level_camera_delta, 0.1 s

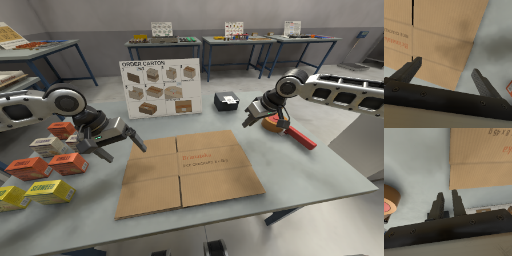R 229 337 402, -20 93 30, -92 -7 -39, 18. L -214 340 255, 27 96 4, -95 27 -15, 110. Base. Head -8 42. Camera 451, 0 67 74, 100 0 0

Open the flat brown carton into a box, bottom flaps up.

R519520436461521500482 L500507501500499500500 B500500500 E500500
